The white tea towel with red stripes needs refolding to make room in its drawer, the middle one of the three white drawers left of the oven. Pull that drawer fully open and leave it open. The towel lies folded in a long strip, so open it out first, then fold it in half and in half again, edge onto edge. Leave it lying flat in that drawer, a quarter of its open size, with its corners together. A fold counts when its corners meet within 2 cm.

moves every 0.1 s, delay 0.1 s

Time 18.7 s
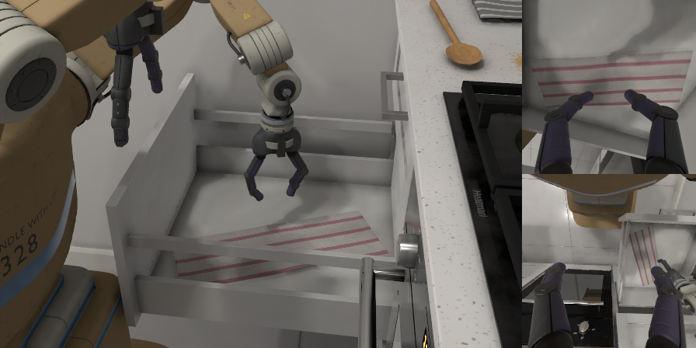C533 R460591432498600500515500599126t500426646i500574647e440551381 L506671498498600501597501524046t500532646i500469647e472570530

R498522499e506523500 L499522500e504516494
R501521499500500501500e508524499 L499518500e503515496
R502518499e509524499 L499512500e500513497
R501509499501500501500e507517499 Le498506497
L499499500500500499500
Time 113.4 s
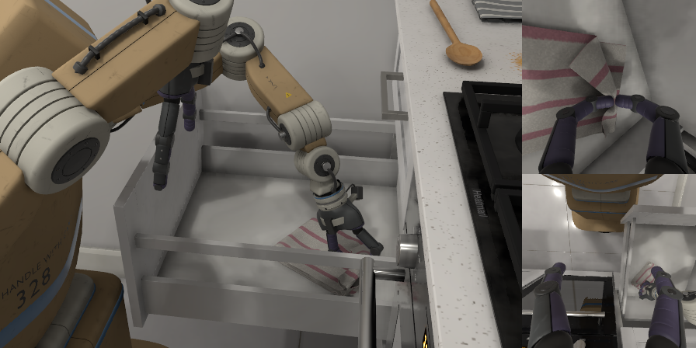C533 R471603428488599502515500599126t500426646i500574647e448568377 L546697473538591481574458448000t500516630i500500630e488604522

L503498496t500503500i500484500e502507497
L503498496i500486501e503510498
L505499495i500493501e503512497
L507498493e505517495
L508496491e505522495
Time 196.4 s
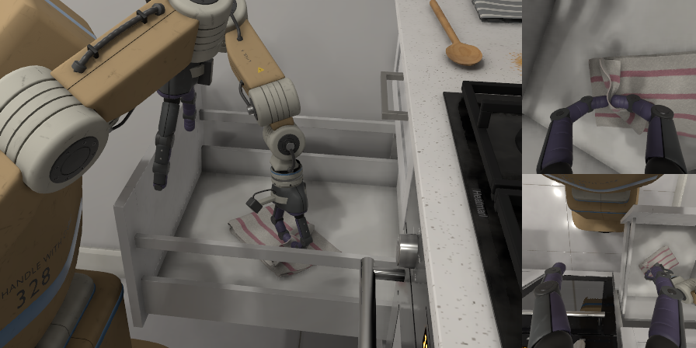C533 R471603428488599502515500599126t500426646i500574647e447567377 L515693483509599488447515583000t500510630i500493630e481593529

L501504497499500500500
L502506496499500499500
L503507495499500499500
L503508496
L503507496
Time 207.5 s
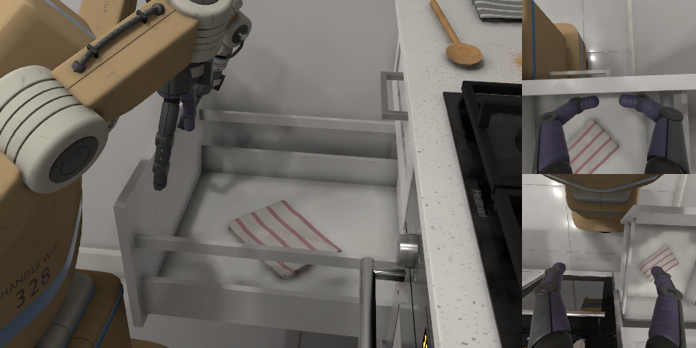C533 R471603428488599502515500599126t500426646i500574647e448567377 L459648532459591507515499599026t500522630i500479631e437562536

L493498500
L493499501
L492499501
L492498501
L492498500
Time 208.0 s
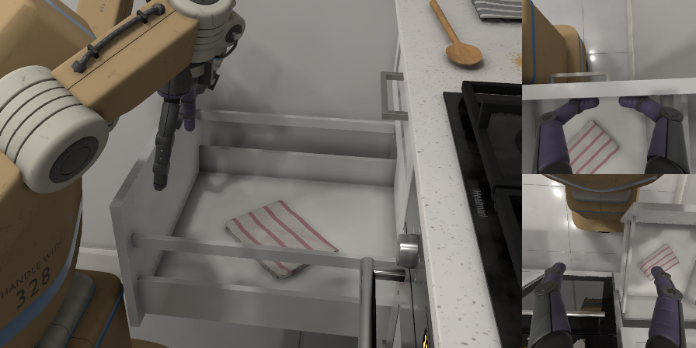C533 R471603428488599502515500599126t500426646i500574647e448567377 L456648532459591507515500599026t500521630i500479631e435562538

L492499500
L492499501
L499498499500500500500
L499498499
hold
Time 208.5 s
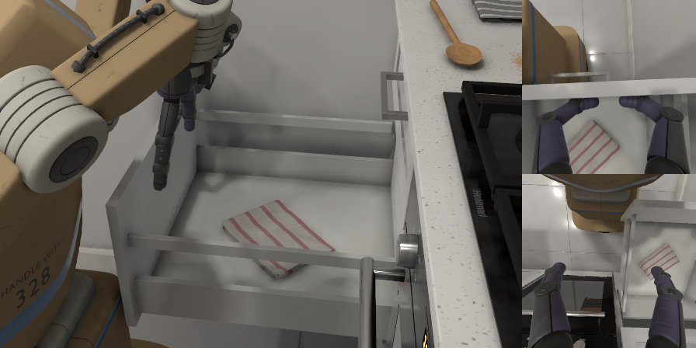C533 R471603428488599502515500599126t500426646i500574647e447567377 L455648532459591507515500599026t500522630i500479630e433562538

L499499500
hold
hold
L502498499
L507498498t500500499
L514496497500500498500
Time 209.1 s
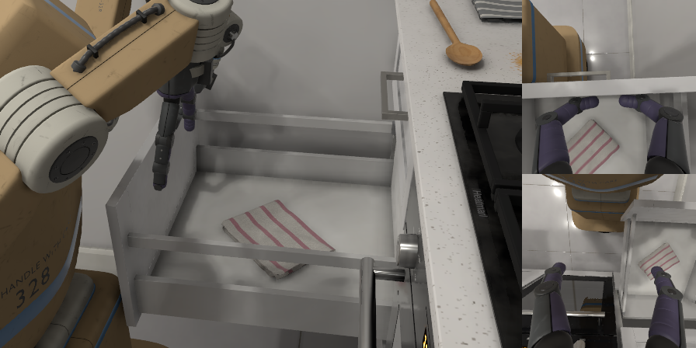C533 R471603428488599502515500599126t500426646i500574647e448567377 L456648532459591507515500599026t500522630i500479630e434562538

L520495497500499496500t500500499
L523492496499499490500t500500501
L524489495498500485500
L524488496497501483500
L525486496497500483500
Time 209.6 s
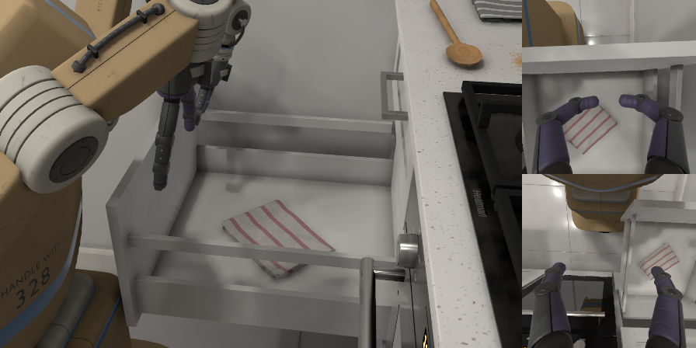C533 R471603428488599502515500599126t500426646i500574647e448567377 L468645530474596505515499599026t500522630i500479630e434561537

L525480494497500484500
L524474493498500484500
L524470493498500484500
L524468493498500484500
L524468493498500485500
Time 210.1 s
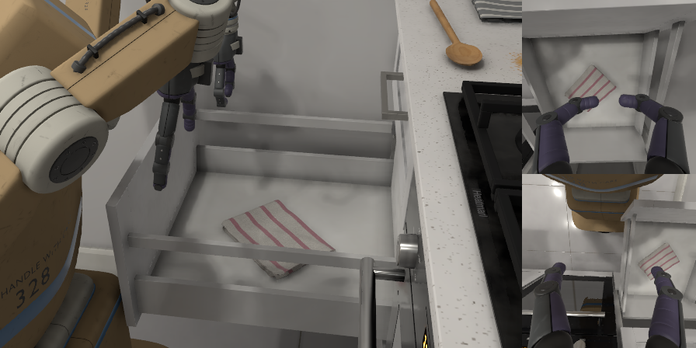C533 R471603428488599502515500599126t500426646i500574647e448567377 L483633527504600500515500599026t500522631i500479630e425562539

L523468493498500485500
L518475495498500488500
L513481496498500491500
L506490498
hold
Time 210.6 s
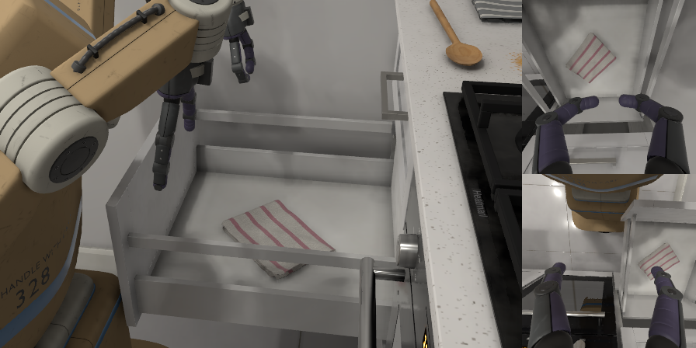C533 R471603428488599502515500599126t500426646i500574647e448567377 L494620525525597496515500599026t500522631i500479630e421561538

hold
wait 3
L498499499
hold
L499499499
hold
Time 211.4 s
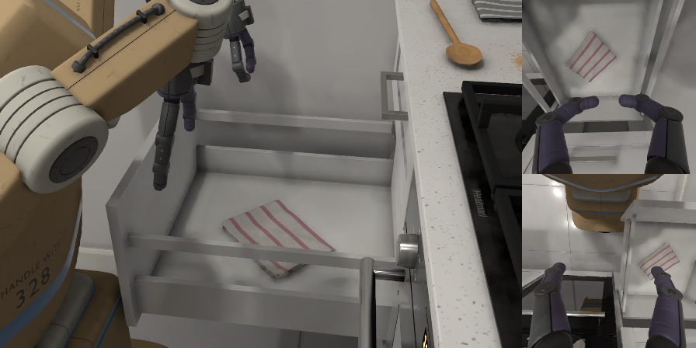C533 R471603428488599502515500599126t500426646i500574647e448567377 L494620525525597496515500599026t500522631i500479630e421561539

hold
hold
hold
hold
hold
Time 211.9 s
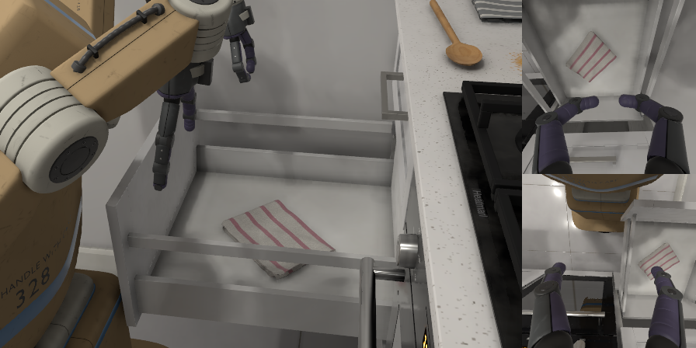C533 R471603428488599502515500599126t500426646i500574647e448567377 L494620525525597496515500599026t500522631i500479630e421561539

hold
hold
hold
hold
hold
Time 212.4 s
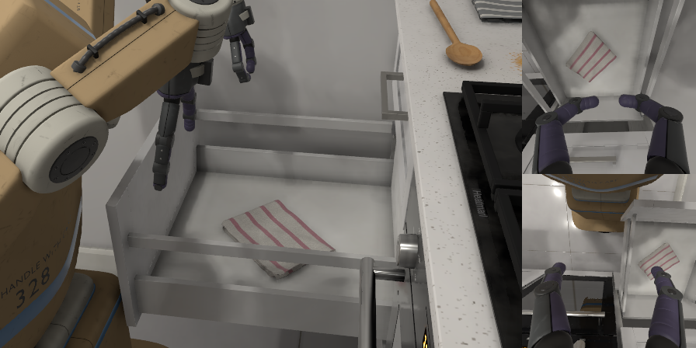C533 R471603428488599502515500599126t500426646i500574647e448567377 L494620525525597496515500599026t500522631i500479630e421561539

done
